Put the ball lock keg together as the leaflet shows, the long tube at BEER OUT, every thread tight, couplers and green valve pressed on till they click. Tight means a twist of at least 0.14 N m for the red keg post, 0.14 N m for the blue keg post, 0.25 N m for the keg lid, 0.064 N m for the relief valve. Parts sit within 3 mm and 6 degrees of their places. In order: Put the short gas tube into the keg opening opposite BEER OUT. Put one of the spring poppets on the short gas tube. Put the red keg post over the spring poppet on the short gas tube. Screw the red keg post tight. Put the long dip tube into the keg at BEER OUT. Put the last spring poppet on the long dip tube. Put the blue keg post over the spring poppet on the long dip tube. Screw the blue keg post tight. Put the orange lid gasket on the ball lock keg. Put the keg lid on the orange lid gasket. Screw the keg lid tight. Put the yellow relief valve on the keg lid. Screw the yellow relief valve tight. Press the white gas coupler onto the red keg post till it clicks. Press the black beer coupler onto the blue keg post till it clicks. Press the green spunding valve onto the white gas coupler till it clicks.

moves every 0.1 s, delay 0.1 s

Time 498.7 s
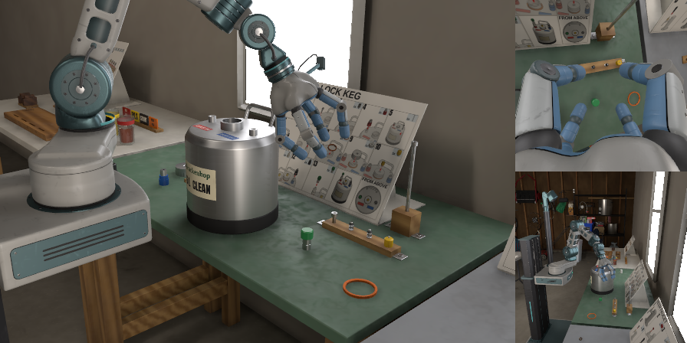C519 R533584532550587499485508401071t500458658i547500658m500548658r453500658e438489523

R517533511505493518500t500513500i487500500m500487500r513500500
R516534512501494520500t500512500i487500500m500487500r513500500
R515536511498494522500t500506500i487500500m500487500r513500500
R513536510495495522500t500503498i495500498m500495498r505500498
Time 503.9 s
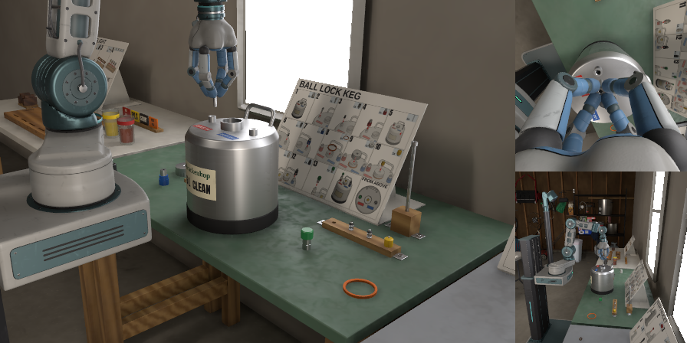C519 R473564570502600500595499468008t500485656i515500657m500511657r489500656e417485524

Ri479498487m502483489r516498491
R499500501i479498487m502483489r516498491
Ri479498487m503483489r515497491
Ri479497487m503483489r515497491
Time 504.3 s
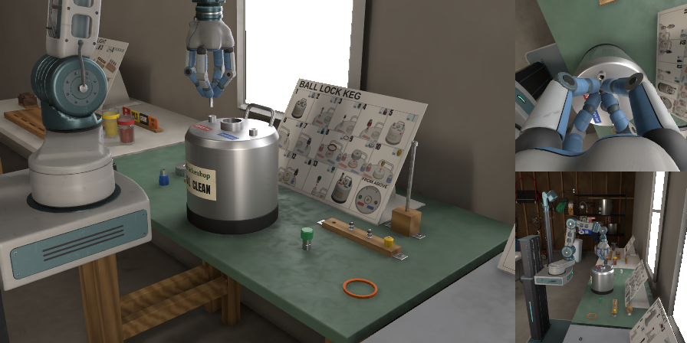C519 R471564571500600500595500469008t500485656i515500657m500511657r489500656e418485525

Rt501513493i479497487m503483490r515497491
R500502499500500501500t501513493i479497487m503483490r515497491
R501504499501500501500t501513493i479497487m503483490r515497491
R502505499501500501500t501513493i479497487m503483490r515497491
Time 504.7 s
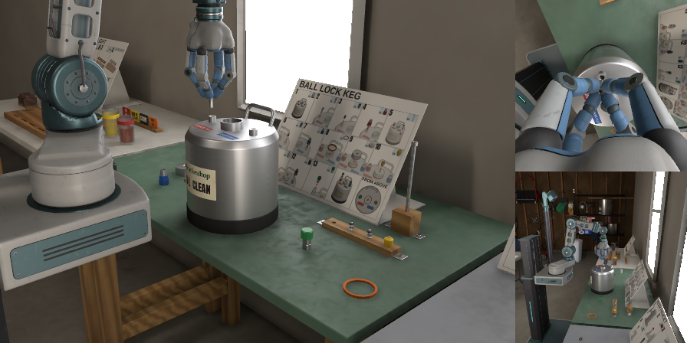C519 R471565571500600500595500469008t500485656i515500657m500511656r489500656e418485525

R501505499501500502500t501513493i479497487m503483490r515497491
R501506499501500502500t501513493i479497487m503483490r515497492
R502505499502500501500t501513493i479497487m503483490r515497492
R501505499t501513493i479497487m503484490r515497492
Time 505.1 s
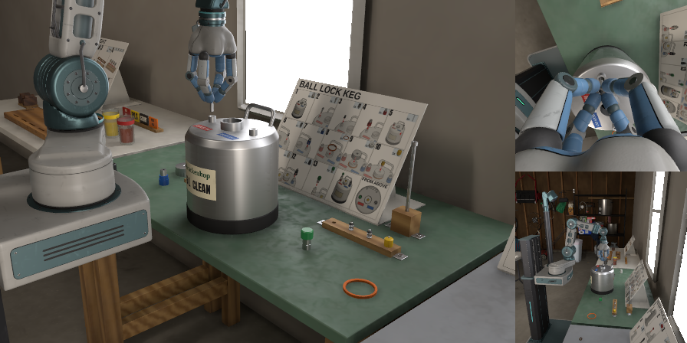C519 R472567571497600502595503469008t500485656i515500657m500511656r489500656e419485525

R501505499501500501500t501513493i479497487m503484490r515497491
R501505500t501513493i479497488m503484491r515497492
R501505500t501513493i479497488m503484491r515497492
R500505499t501513493i479497488m503484491r515497492
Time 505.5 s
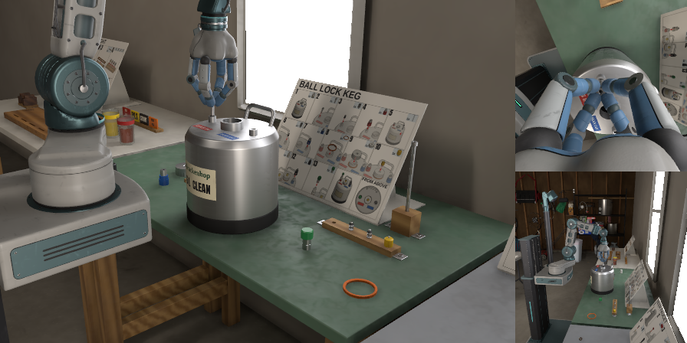C519 R472570571496600503595505469008t500485656i515500657m500511657r488500656e420486525

R499505499i479497487m503484490r515497491
R500506500t501513493i479497487m503483491r515497492
R500506500t501513493i478497487m503484491r515497492
R500505500i479497487m503484490r515497491
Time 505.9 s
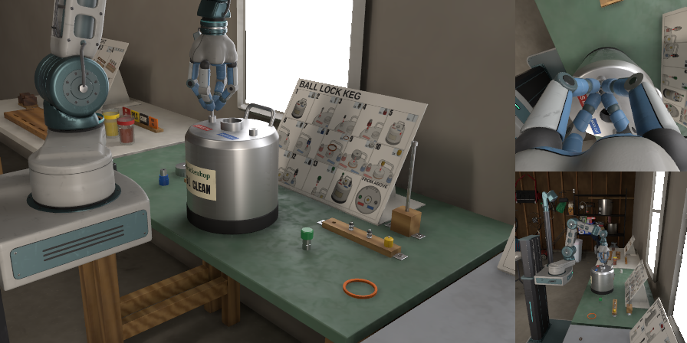C519 R472572571496600503595505469008t500485656i515500656m500512657r488500657e421486525

R500505500t501513493i478497487m503483490r515497491
R500505500i478497486m503483490r515497491
R500505500t501513493i479497487m503484490r515497491
R500505500t501513493i479497487m503484490r515497491
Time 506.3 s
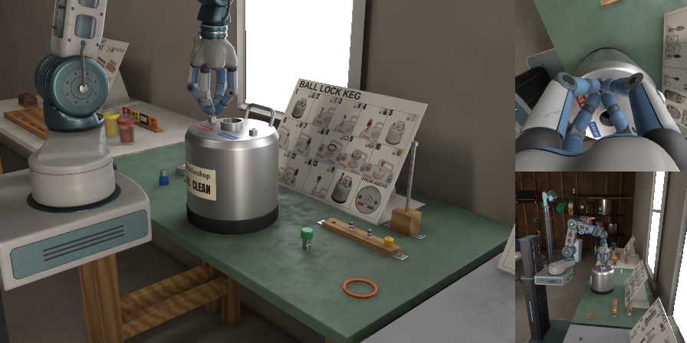C519 R472574571496600503595505469008t500485656i515500656m500511657r488500656e421486526

R500505500t501510495i484497491m502488493r511497494
R500505500t500503498i494499497m501496498r504499498
R500505500t500499500i501500500m500501500r499500500
Rt500497500i503500500m500503500r497500500
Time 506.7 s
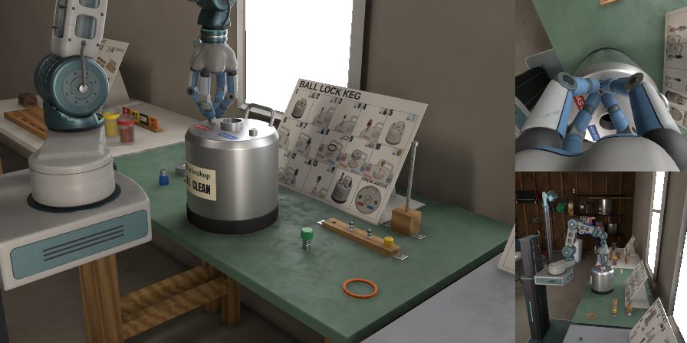C519 R472576571496600503595504469009t500484656i515500657m500512657r488500657e422486526

Rt500495500i505500500m500505500r495500500
Rt500492500i507500500m500511500r489500500
Rt500495500
Rt500498501m500507501r494500501
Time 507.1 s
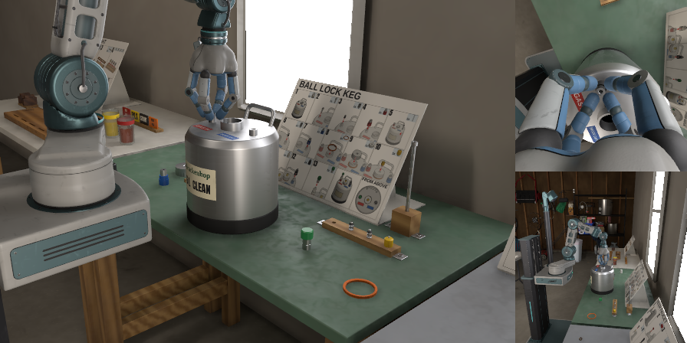C519 R472577571496600503595504469023t500477657i521500657m500519657r481500657e422486526

R501499499t500500501
R503491498500500499500
R507482495501499498500m500499500r501500500
R517476485505499492500t500504498i495500498m500493497r506500497
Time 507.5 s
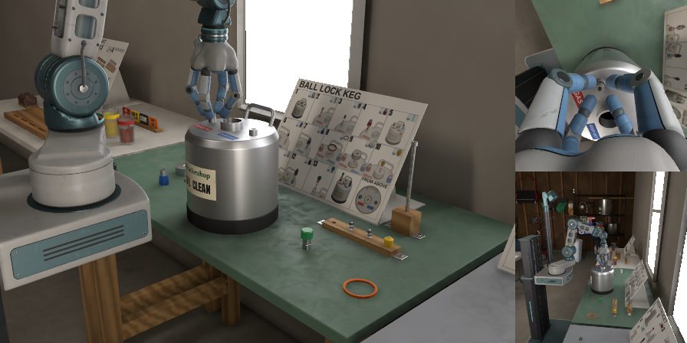C519 R473575570497600503595504469029t500477658i524500657m500524658r477500658e421486526

R529476476509499485500t500501500i501500501m500499500r501500500
R537481471509498480500i499500500
R541488470506498479500i501500501m500502501
R545495470501497484500
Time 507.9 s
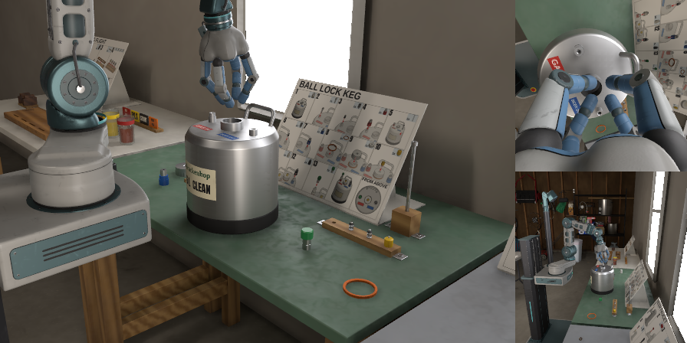C519 R487566561519597515595486471025t500478657i523500657m500522657r478500657e413484519

R546502471497497491500
R547510473495497495500
R546516474494497496500
R544521476494496496500
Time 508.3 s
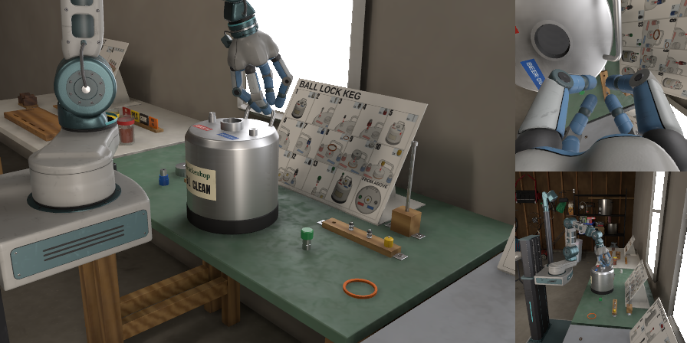C519 R507568549531594513593473476026t500477657i523500657m500522657r478500657e419484519

R543526479495496496500
R541531481495496497500
R538534482495496497500
R536537485496496497500e542515504
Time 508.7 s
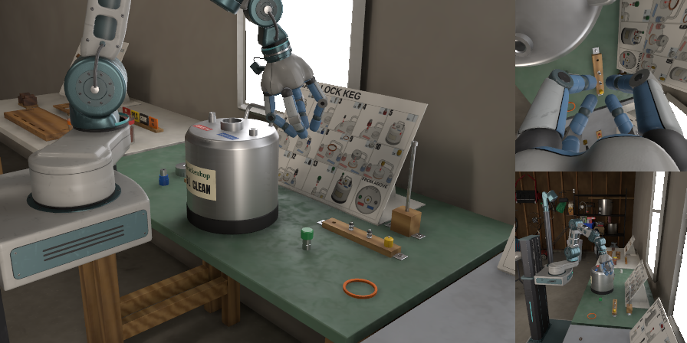C519 R525579539534594508593467484026t500477657i523500657m500522657r478500657e437486521

R535540487497496498500
R533543489497496502500
R532544490496497508500
R530545492496497518500
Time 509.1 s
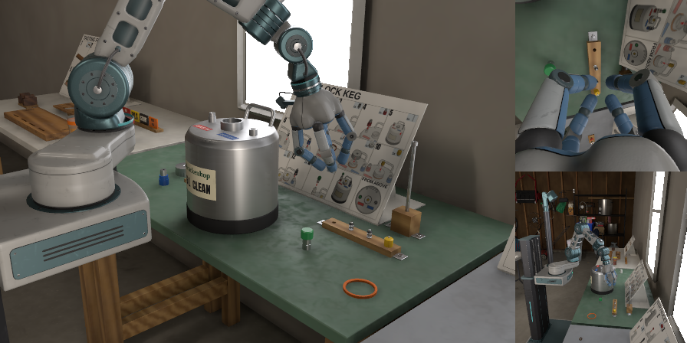C519 R540596534532595504594468492026t500477657i523500657m500522657r478500657e456493523

R527543494497497524500
R522536495498498520500
R514528497499499513500
R506517499500499506500
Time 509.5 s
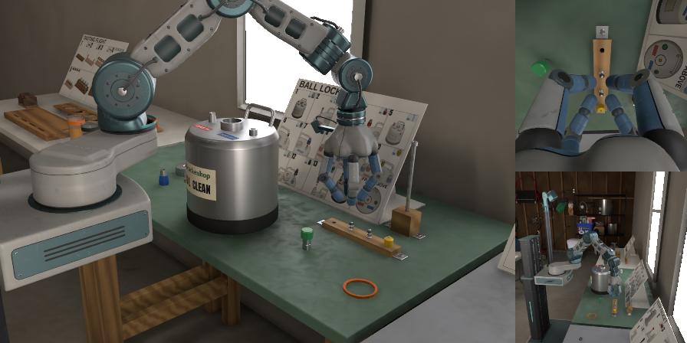C519 R549613531503600500600497496026t500477657i523500657m500522657r478500657e485507522

R504509499
R502503499500500500500
hold
R500500501
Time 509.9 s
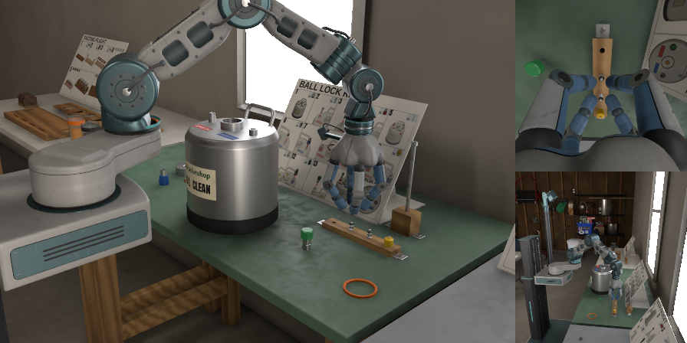C519 R551617531500600500600500497026t500477657i523500657m500522657r478500657e491512522

hold
R500501500
R500507500
R500515500t500505500i495500500m500495500r505500500
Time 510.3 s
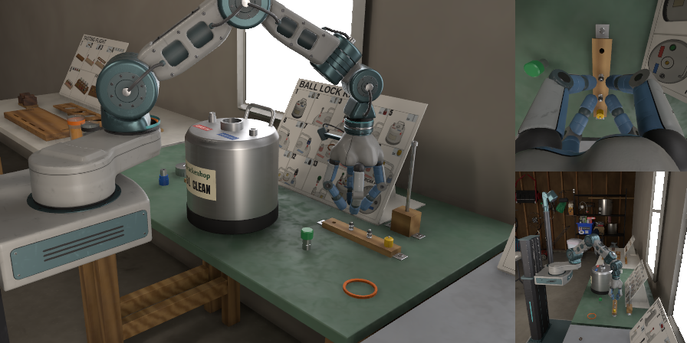C519 R551617531500600500600500497026t500477657i523500657m500522657r478500657e491512522

R500521500
R500523500t500505500m500495500r505500500
R500520500t500505500i495500500m500495500r505500500
R500514499t500505500i495500500m500495500r505500500
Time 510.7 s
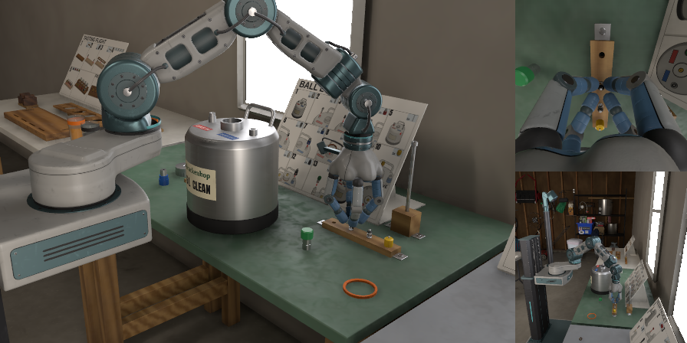C519 R551626531500600500600500497016t500483658i518500657m500518657r483500658e494516523

R500506499t500505500i495500500m500495500r505500500
Rt500505500i495500500m500495500r505500500
R500500500t500501500i495500500m500499500r505500500
Rt500503498i496500498m500496498r504500498
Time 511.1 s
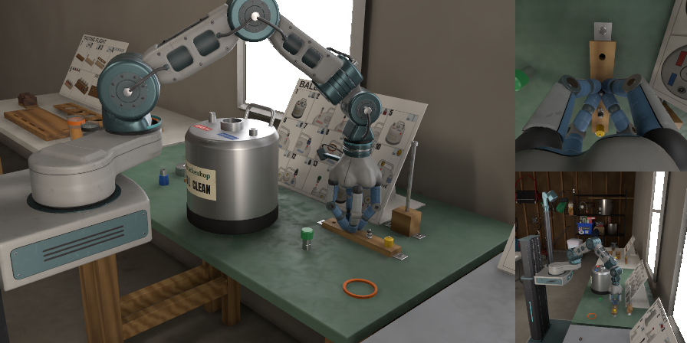C519 R551629531500600500600500497008t500487658i514500658m500514658r487500658e495518523

Rt500506496i492500495m500491495r509500495
Rt500509495i488500492m500486492r513500492
Rm500487493
Rr512500493
